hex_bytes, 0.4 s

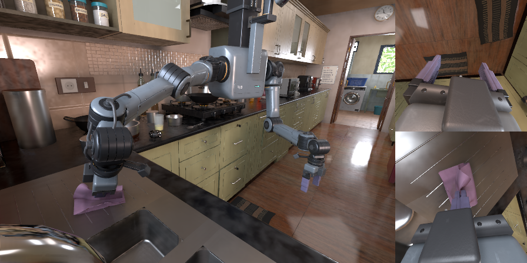R -265 317 441, -43 83 37, -29 -51 81, 3. L 563 534 804, 0 100 0, -85 0 -52, 94. Base. Camera 1260, 0 30 95, 100 -1 0

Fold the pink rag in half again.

8007F980D800800800FFF8007FF87F800800800000800800800
